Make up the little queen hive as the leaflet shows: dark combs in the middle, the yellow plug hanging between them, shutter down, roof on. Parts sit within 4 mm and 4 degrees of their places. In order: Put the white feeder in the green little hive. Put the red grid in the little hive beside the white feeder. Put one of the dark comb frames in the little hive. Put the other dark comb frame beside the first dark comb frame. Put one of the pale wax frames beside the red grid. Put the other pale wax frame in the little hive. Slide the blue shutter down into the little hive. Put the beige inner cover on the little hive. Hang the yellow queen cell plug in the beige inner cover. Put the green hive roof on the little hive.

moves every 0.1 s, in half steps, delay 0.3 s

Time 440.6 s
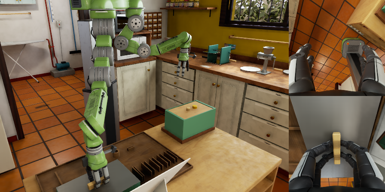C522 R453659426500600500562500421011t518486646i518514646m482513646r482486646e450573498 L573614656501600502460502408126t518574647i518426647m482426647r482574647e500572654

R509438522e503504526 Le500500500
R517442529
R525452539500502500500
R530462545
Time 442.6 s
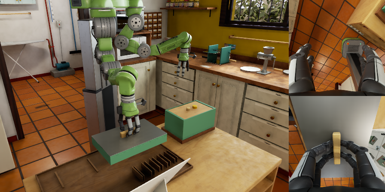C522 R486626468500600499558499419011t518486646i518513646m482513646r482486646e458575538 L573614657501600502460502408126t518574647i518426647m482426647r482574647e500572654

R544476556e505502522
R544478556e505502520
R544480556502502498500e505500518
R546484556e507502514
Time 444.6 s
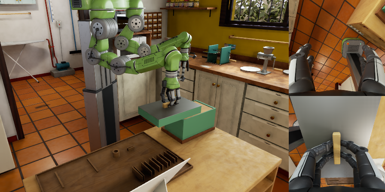C522 R537617521499600500556500417011t518486646i518513646m482513646r482486646e471572552 L573614657501600502460502408126t518574647i518426647m482426647r482574647e500572654

R552496548
R550496548
R550494550
R548494550
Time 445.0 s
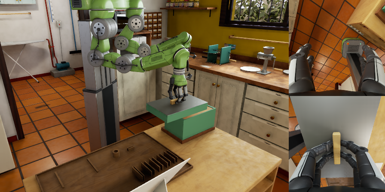C522 R548617531499600500556500417011t518487646i518514646m482513646r482486646e479570553 L573614657501600502460502408126t518574647i518426647m482426647r482574647e500572654

R546496548
R544502548
R540508544
R533516537e530510511 Le502498500
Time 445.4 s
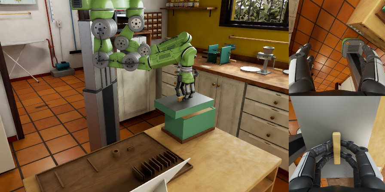C522 R559617541499600500556501417011t518487646i518514646m482513646r482486646e487568555 L573614657501600502460502408126t518574647i518426647m482426647r482574647e500572654

R523522527
R515524517t500530483i500459471m500460473
R508520510
R502514506
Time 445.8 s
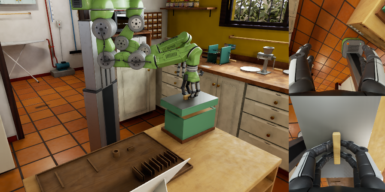C522 R568620550499600500556501417011t518486646i518514646m482513646r482486646e493569557 L574614657501600502460502408126t518574647i518426647m482426647r482574647e500572654

hold
hold
hold
hold
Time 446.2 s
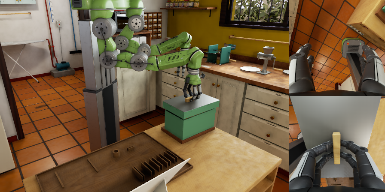C522 R570624552499600500556500417011t518486646i518513646m482513646r482486646e494570558 L573614657501600502460502408126t518574647i518426647m482426647r482574647e500572654

hold
R496498498
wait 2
R496496500
hold
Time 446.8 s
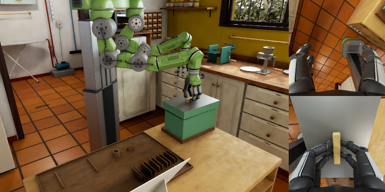C522 R570624551500600500556500417011t518486646i518513646m482513646r482486646e494570558 L573614657501600502460502408126t518574647i518426647m482426647r482574647e500572654

hold
R498498500
R496498500
R496500500
R496500498
R496500498
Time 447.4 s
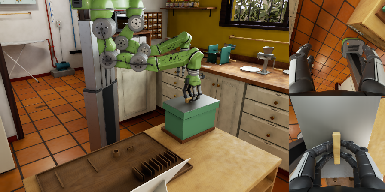C522 R569625551500600500556500417011t518486646i518513646m482513646r482486646e494570558 L573614657501600502460502408126t518574647i518426647m482426647r482574647e500572654

R496502498500500498500
R496504498
R496504498
R496502500
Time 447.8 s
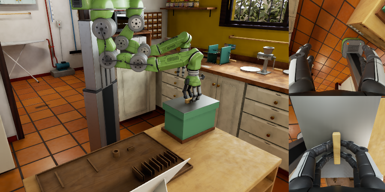C522 R569626551500600500556500417011t518486646i518513646m482513646r482486646e493571558 L573614657501600502460502408126t518574647i518426647m482426647r482574647e500572654

R496502500
R496502500
R498500500
R498502500
